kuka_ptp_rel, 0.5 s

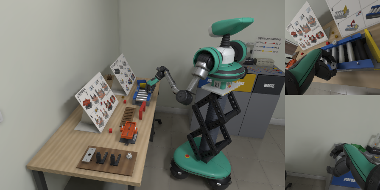R joints -11 39 9 134 -9 -76 85, 461 -400 1046, 61 -6 -79, 41 -83 38, 36, tips 15 21 124, 24 73 125, 6 73 125, -10 40 66, -21 39 60. L joints -1 35 -3 122 0 -103 73, 400 378 919, 1 0 -100, -45 -89 -1, 18, tips 12 -31 123, 23 -65 125, 6 -62 124, -10 -40 63, -21 -39 57. Torso joints 334. Base. Camera -689 1448 1686, 66 -59 -47, -66 -75 3

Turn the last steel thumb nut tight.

R: PTP_REL {A1 -0.05, A2 0.02, A3 0.19, A4 -0.27, A5 0.22, A6 0.28, A7 -0.02}
R: GRIP(36.4)
L: PTP_REL {A1 -20.29, A2 15.63, A3 17.94, A4 0.79, A5 38.21, A6 37.73, A7 -46.82}
L: GRIP(1.9)
L: SET_thumb({thumb_x 0.5, thumb_y -1.3, thumb_z 0.7})
L: SET_index({index_x -0.1, index_y 1.7, index_z -0.3})
L: SET_middle({middle_x 0.0, middle_y 1.0, middle_z 0.5})
L: SET_ring({ring_x 0.2, ring_y -0.3, ring_z -4.2})
L: SET_little({little_x -0.2, little_y -0.2, little_z -2.5})
